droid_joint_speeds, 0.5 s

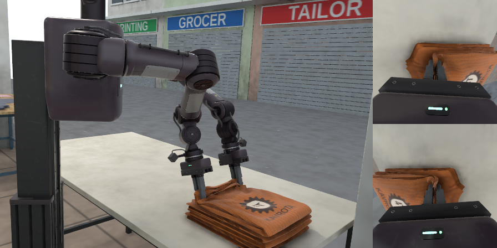R joints 87 -16 -124 79 -74 -6 151, 409 34 87, 20 -27 -94, -56 76 -34, 7. L joints 86 36 -119 81 -38 3 -7, 569 153 90, 20 -28 -94, 55 -76 34, 7. Torso joints 836. Base. Camera 217 -1034 524, 12 98 -18, 99 -11 5

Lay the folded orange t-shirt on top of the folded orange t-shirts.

[0.01, 0.06, 0.03, 0.04, 0.04, 0.01, -0.03, 0.57, 0.02, -0.06, -0.01, -0.04, -0.09, 0.02, 0.03, 0.78, 0.000, 0.000, 0.000, 0.000]
